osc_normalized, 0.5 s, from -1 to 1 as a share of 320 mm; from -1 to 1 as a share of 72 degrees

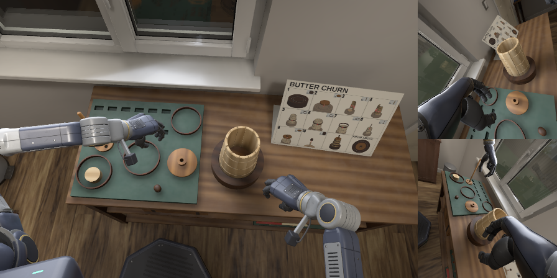R 403 -340 328, 0 0 -100, 57 82 0, 32, tips 15 23 124, 24 70 126, 6 70 125, -10 40 66, -22 38 59. L 491 72 314, 1 -1 -100, -81 58 -1, 32, tips 15 -23 124, 24 -70 125, 7 -70 125, -10 -40 66, -21 -39 59. Base. Camera 187 -196 1195, 37 10 -92, 26 -97 0

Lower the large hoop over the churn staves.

[0.001, -0.001, -0.150, 0.000, 0.000, 0.000, 0.34, 0.000, 0.000, 0.000, 0.000, 0.000, 0.000, 0.000, 0.000, 0.000, 0.000, 0.000, 0.000, 0.000, 0.000, 0.000, 0.001, -0.001, -0.150, 0.000, 0.000, 0.000, 0.34, 0.000, 0.000, 0.000, 0.000, 0.000, 0.000, 0.000, 0.000, 0.000, 0.000, 0.000, 0.000, 0.000, 0.000, 0.000, 0.000, 0.000, 0.000]
